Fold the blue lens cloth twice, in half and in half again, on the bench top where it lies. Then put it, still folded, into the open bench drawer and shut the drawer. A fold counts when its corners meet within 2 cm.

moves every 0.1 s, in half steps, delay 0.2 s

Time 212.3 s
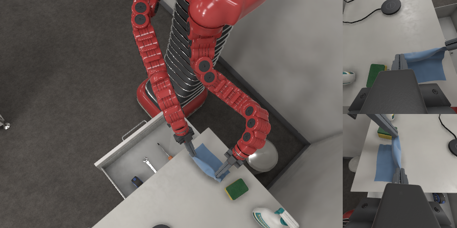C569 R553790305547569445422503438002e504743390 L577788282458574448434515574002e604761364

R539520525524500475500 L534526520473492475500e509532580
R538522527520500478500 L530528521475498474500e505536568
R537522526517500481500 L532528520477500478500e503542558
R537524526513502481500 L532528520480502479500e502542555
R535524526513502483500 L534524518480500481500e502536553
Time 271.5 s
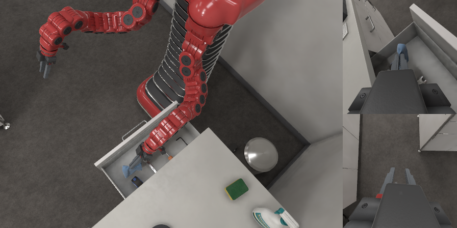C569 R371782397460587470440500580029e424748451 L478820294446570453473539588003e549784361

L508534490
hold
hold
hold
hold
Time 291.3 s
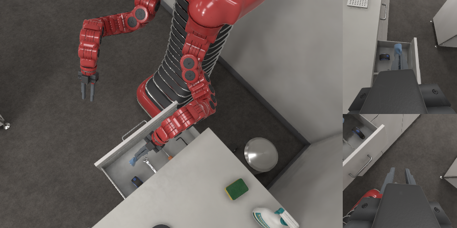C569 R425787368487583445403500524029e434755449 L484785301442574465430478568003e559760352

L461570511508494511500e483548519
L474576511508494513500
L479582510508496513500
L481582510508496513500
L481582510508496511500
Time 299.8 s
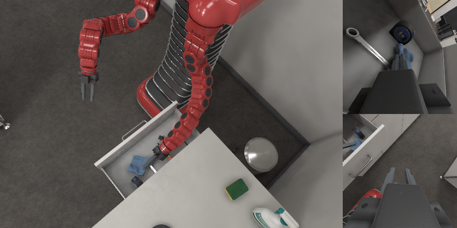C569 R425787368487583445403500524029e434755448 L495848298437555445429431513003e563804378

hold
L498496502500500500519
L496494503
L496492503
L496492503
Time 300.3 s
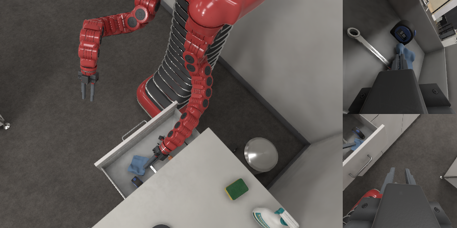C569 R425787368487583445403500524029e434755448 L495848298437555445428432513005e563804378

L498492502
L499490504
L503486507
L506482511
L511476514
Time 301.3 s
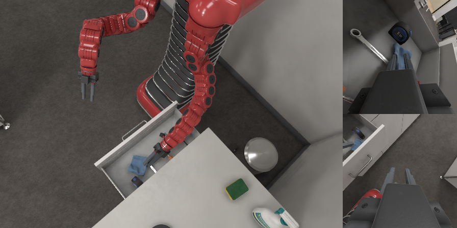C569 R425787368487583445403500524029e434755448 L497843301438556445428432513022e567801380

L482442522492520467500
L483444519492520467500
L487460517495514474500
hold
hold
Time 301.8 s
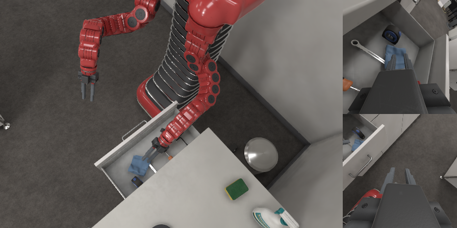C569 R425787368487583445403500524029e434755448 L495832305443564448418448525022e569790376

L500494500500502500500
hold
L500496502
L500500500500502500510
L503516493497504494500
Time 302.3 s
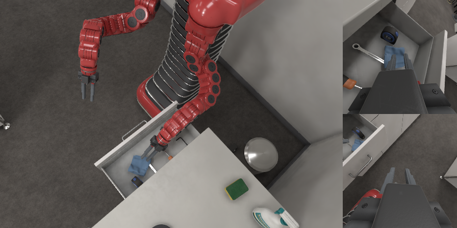C569 R425787368487583445403500524029e434755448 L494829306445567449416453528022e568787375

L505534483496506489500
L508550478493508483500
L509554474492508481500
L510554476492508481500
L512554477495508483500
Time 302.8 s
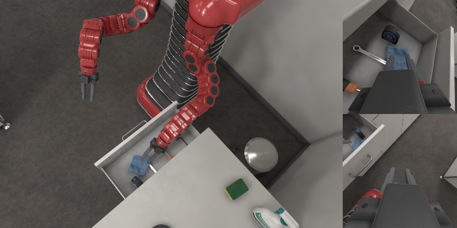C569 R425787368487583445403500524029e434755448 L495834303447568450415458532032e566789373

L511544484495506487500
L510536488
L509526492
L507524495
L509522494
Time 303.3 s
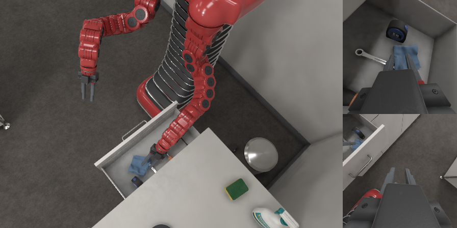C569 R425787368487583445403500524029e434755448 L496845299451571450414468539032e562792371

L507522497
L506514497
hold
hold
hold
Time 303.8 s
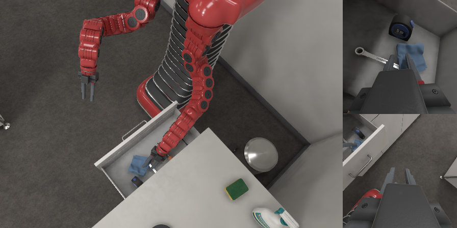C569 R425787368487583445403500524029e434755448 L497850297452572450413469539032e561795371

L498498502500500500497
L496498503500500500496
L497498505
L497498505500500500497
L497498505
L494500503500500500497
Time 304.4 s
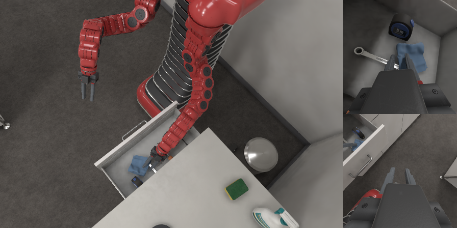C569 R425787368487583445403500524029e434755448 L497850297452572449413469539028e560795371

hold
L494500503500500500497
L497498505
L497498505500500500497
L497498505
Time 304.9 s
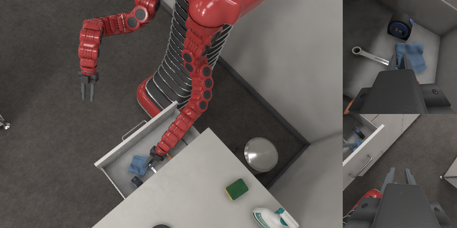C569 R425787368487583445403500524029e434755448 L496851297452572450413469538019e559795371

L496498503500500500497
L496498503
L496498503498500500497
L497500505
L497500505500500500497
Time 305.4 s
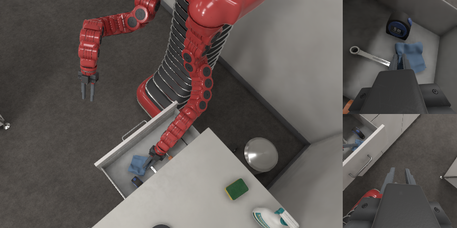C569 R425787368487583445403500524029e434755448 L495851298452572450413469538013e559796371

hold
hold
hold
hold
L500498502500500500496
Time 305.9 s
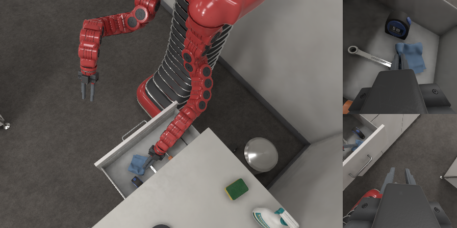C569 R425787368487583445403500524029e434755448 L495851298452572450413469538006e559796372

L500498502500500500497
L500498502
hold
hold
L500498500500500500508
hold
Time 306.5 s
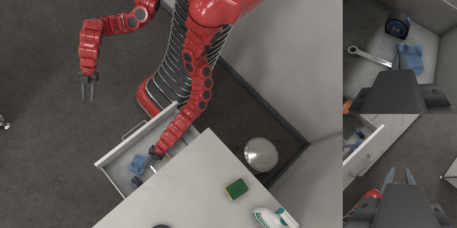C569 R425787368487583445403500524029e434755448 L495851298452572450413469538002e559796372

hold
hold
L495484505500500500490
L489470508500500502500
L485458509501500504500
L483456509501500506500
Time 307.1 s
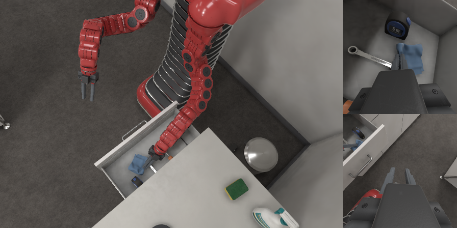C569 R425787368487583445403500524029e434755448 L494850298452572450413469538002e558796372

L483456509501500506500
L481454510503500507500e502480491
L478454510503500507500e500478490
L477454508504500509500
L475456509504500509500
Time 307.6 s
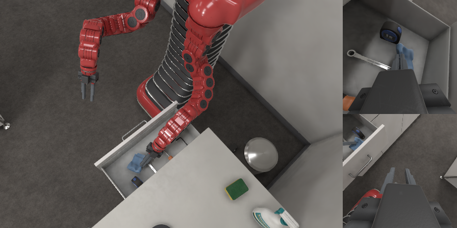C569 R425787368487583445403500524029e434755448 L490841300449570450414465538002e559792371

L475454509504498509500
L473452509504498509500
L475454509504498509500
L483468505
L493482503501500504500
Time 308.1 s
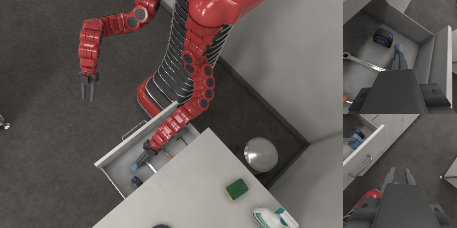C569 R425787368487583445403500524029e434755448 L485832302446569452416458535002e559788369

hold
hold
hold
hold
L500498502
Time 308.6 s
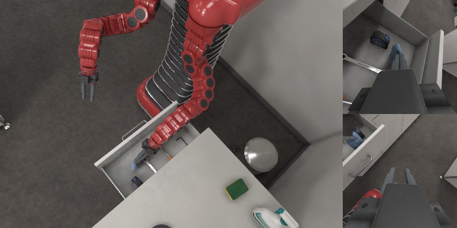C569 R425787368487583445403500524029e434755448 L484829302444568452417456535002e559787369

hold
hold
hold
hold
hold
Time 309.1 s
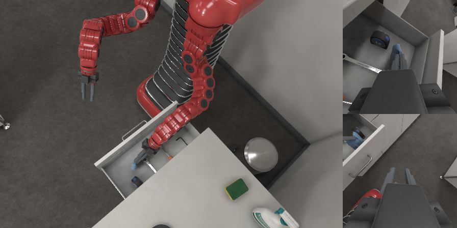C569 R425787368487583445403500524029e434755448 L484829302444568452417456535002e559787369

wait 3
L480498504503508507500
L460498505509514515500
L446498504512520518500
L442498507512522520500
L442498507510522521500
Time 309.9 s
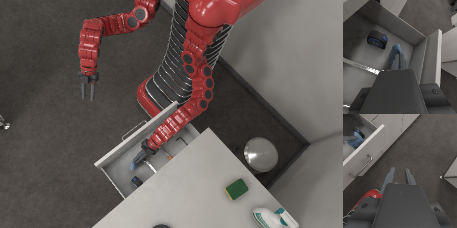C569 R425787369487583445403500524029e434755448 L481829303440567456420453537002e557789368

L442496507510522521500
L441496509510520521500
L445496508510520519500
L461494507507514513500
hold
